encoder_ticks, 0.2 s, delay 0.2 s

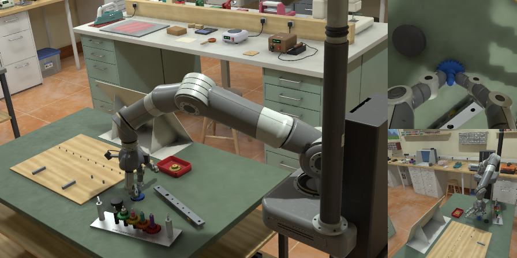R joints -35 57 -36 75 17 69 40, 707 161 35, 0 0 -100, 42 -91 0, 12, tips 0 -21 176, 30 124 157, 0 13 179, -30 125 157. Torso joints 781. Base. Camera -591 1182 1042, 63 -65 -43, -74 -66 -8
1645,2701,1635,2905,2238,2829,2500,12,0,-21,176,30,124,157,0,13,179,-30,125,157,781,0,0,2048

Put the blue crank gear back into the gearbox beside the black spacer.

1645,2700,1635,2905,2237,2831,2500,0,0,-15,174,30,119,162,0,4,175,-30,119,163,781,0,0,2048
